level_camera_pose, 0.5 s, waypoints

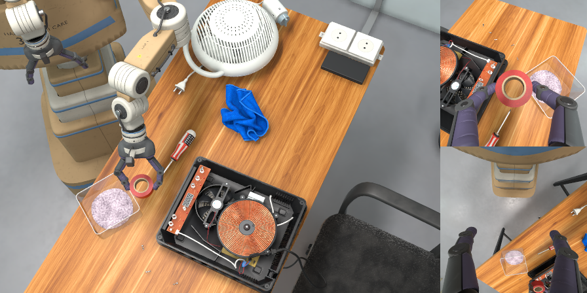R -488 1227 761, 0 100 0, 95 0 30, 126, tips 0 -74 146, 0 74 147. L -263 1335 476, 1 82 -57, -100 0 0, 55, tips 0 37 146, 0 -35 146. Camera 1488, -4 92 40, 100 4 0
R378807440500600500595500530126t500500500i500500500 L434834369501582443400500500055t500500500i500500500

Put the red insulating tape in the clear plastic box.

L407839364488584447402500521040t500485497i500520496
